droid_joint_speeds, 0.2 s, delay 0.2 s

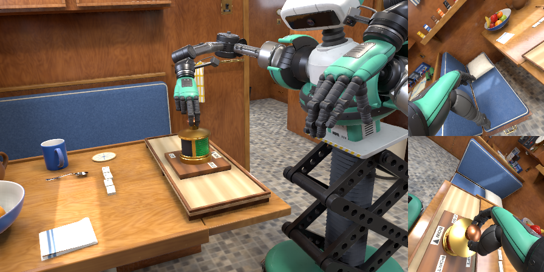R joints 129 62 -111 110 122 -57 -36, 494 -152 179, 0 -1 -100, 27 96 -1, 36, tips 13 20 124, 24 71 126, 6 71 125, -10 41 57, -22 41 52. L joints 28 67 35 124 77 -110 20, 410 400 300, 0 0 -100, -100 0 0, 96, tips 15 12 123, 21 -106 124, 4 -106 125, -13 -107 122, -28 -104 102. Torso joints 155. Base. Camera 807 832 471, -31 -89 -32, -94 35 -5

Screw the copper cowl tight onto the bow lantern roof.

[0.28, -0.08, -0.20, 0.51, -1.51, -0.24, 2.78, 0.78, 0.000, 0.000, 0.000, -0.004, -0.005, -0.002, 0.000, 0.000, 0.000, 0.002, 0.009, -0.002, -0.002, -0.001, -0.005, 0.00, -0.01, 0.01, 0.00, 0.00, 0.00, -0.01, 0.00, 0.000, 0.000, 0.000, 0.000, 0.000, 0.000, 0.000, 0.000, 0.000, 0.000, 0.000, 0.000, 0.000, 0.000, 0.000, 0.000, 0.000, 0.000, 0.00]
